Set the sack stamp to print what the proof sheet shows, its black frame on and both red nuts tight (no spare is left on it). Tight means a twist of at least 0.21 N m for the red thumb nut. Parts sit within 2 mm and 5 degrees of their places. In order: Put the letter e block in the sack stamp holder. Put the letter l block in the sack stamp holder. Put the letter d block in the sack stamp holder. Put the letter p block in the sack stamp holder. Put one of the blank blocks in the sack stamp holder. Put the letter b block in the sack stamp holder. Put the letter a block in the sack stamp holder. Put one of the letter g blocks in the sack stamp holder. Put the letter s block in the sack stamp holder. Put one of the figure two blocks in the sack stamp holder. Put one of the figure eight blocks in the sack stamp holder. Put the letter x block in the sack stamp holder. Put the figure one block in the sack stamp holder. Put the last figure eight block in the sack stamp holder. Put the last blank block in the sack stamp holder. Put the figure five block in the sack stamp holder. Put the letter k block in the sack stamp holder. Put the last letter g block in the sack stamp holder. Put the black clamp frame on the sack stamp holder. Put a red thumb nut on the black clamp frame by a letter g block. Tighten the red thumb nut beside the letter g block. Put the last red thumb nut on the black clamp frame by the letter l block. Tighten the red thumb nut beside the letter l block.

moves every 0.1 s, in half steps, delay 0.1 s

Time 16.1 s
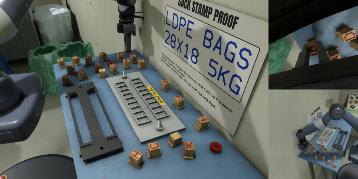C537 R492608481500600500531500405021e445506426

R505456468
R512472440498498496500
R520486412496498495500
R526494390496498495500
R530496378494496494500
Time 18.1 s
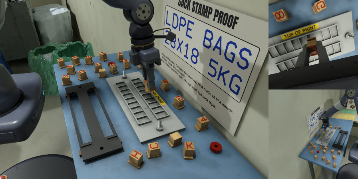C537 R513599387517598488537482409021e445483381

R500500500
R500502500
R501516498499500502500
R501530498
R504536498499500502500
R504532498
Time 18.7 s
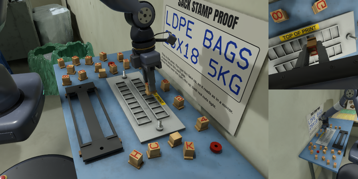C537 R514603387516598487537482409021e447484381

R502524497
R497514498
R493506500
R492504502502500501500
R497506501507500511500
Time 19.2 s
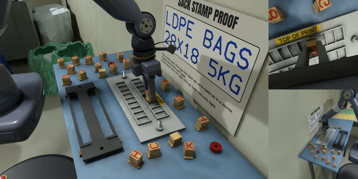C537 R514608387516598487537482409021e451487382

R502508497516500521500
R502506497513500517500
hold
hold
hold
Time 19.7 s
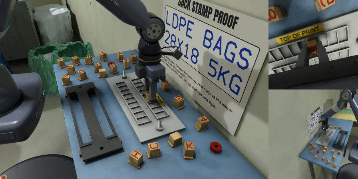C537 R514610387505600495538493408021e454490380

hold
R501502498505500508500
R501504498511500513514
R501504498508500510510
hold
hold
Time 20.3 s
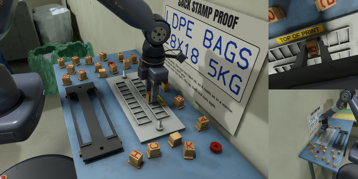C537 R515611387499600499538500408031e457492378

R498496499
R498486499
R498472499
R500460500
R497456501500498500505
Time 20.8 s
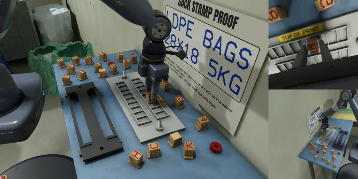C537 R515607387499600499538500408031e455490378

R487466506500494500500
R472478516500490500500
R448490532500480500500
R426498547500472500500
R405498558500464500500
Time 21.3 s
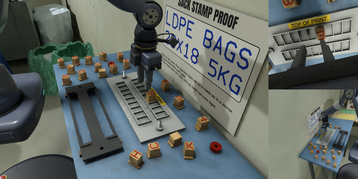C537 R507601392499600499549500413036e448485379

R395496563500458500500
R392496564502456501500
R391498563502456501500
R392500564503456499500
R392500569502456501500
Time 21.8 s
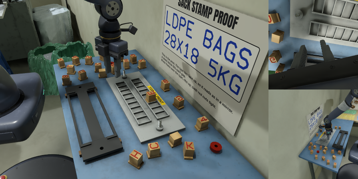C537 R479600409500600499579500438036e432477386

R392502569502456501500
R392504569502458501500
R392506569502458501500
R396510566502458501500
R408514557502464501500
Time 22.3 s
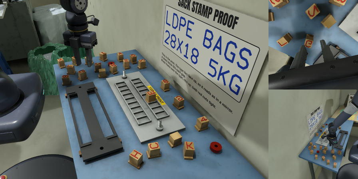C537 R449602428500600499597499475036e418473393

R424514546502470501500
R449510531502480501500
R468506518501488503500
hold
R499500502
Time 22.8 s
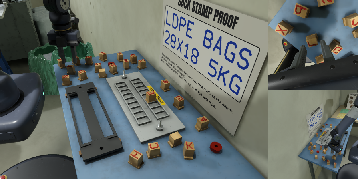C537 R434605438500600499600500495036e412474399

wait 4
R500500500
hold
hold
hold
R501510498
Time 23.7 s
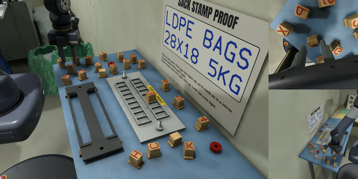C537 R434605438500600500600500495036e412474399

R498520499
R498532499
R498536499
R501532498
R501520498501500498478
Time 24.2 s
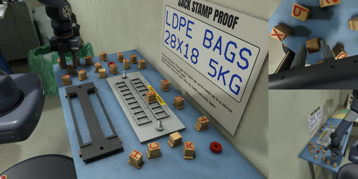C537 R434612438500600500600500495036e415477405

hold
hold
hold
hold
R499486497
R499472497
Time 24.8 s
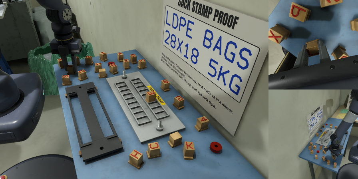C537 R434614438500600500600500495025e417478407

R501456498
R504446498
R511446490499498502500
R521456480497496501500
R544472461497494498500
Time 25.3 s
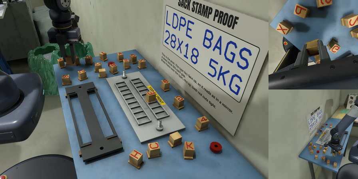C537 R436601437500600500600500496025e412473397

R568484445497490498500
R589494432495488497500
R605498425494486494500
R605500420492484493500
R603500419492484493500
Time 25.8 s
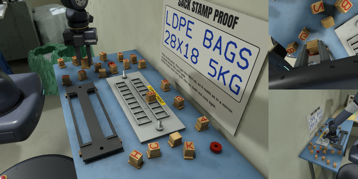C537 R457598421502600496600498507025e416472389

R604502415492486493500
R606502414492486493500
R609500414492484493500
R605500416494484494500
R604500415494484494500
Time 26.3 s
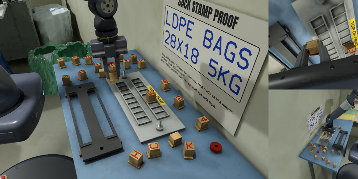C537 R485598398508599491598494521025e429475384

R602500414493484491500
R599498415493486491500
R597500418495486492500
R584502433496488495500
R569504446496490495500
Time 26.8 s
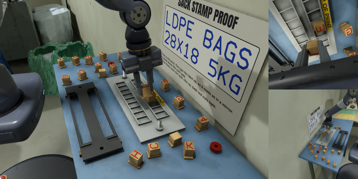C537 R512598376514598489593490534025e442481376

R546504465496492495500
R527502479
R513500489
hold
hold
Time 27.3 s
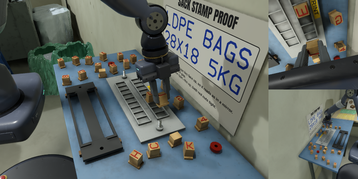C537 R521599369517598487592489539025e449485373

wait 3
R496498500
hold
R497500501
hold
hold
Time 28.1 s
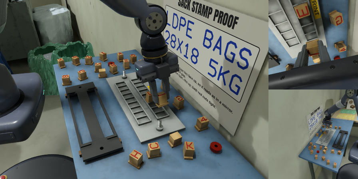C537 R521599370517598487592489539025e449485373

R500514500
R500530500
R501536498
R503530499
R503524499
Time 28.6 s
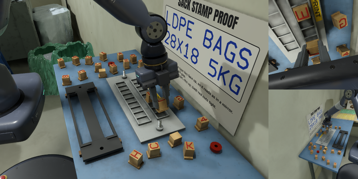C537 R521606370517598487592489539025e452487373

R500514500
R496508500
R493504500502500501500
R497506498509500512500
R502508497516500521500
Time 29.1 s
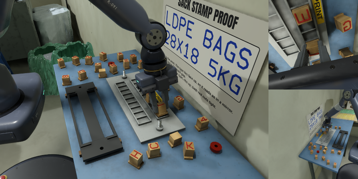C537 R521609370516598488592490539025e454489373

R501506498512500514500
R500500500504500505500
hold
hold
R499502497506500506500
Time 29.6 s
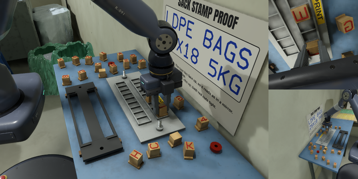C537 R521610369506600495592496538025e458492371

R502506497511500513515
R501504498508500510510
R498500499
hold
R498496499
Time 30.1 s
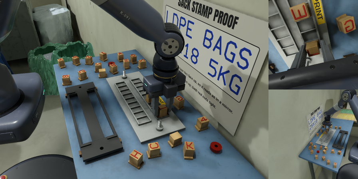C537 R522611369500600500593500538035e460494369

R498486499
R498472499
R498462499
R499456502500500500504
R496464511499506502500
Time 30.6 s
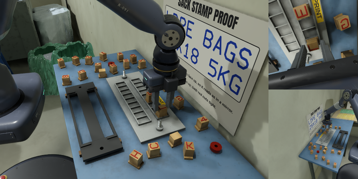C537 R522605369501600500593499538035e458492369

R493478528500514500497
R485490556500526500500
R477494582500538500500
R472496602500548500500
R468498613500554500500
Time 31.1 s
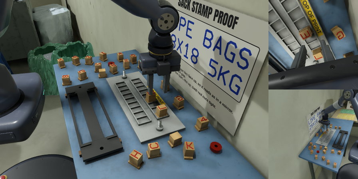C537 R518601384500600499599500515036e453488375

R469500623502558501500
R469500623502558501500
R468500625500558500500
R466498624501558498500
R466500624503558499500
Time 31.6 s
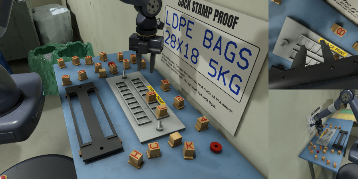C537 R510601417500600499593500463036e450488391

R465500626502558501500
R466504624502558501500
R467506622503558499500
R473508600503548499500
R480508581502538501500
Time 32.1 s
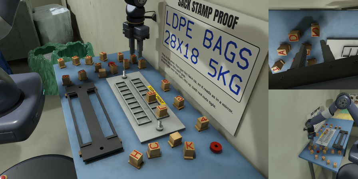C537 R501602451500600500561500421036e447493407

R488508551500526500500
R493506528500516500500
R497502512
hold
hold
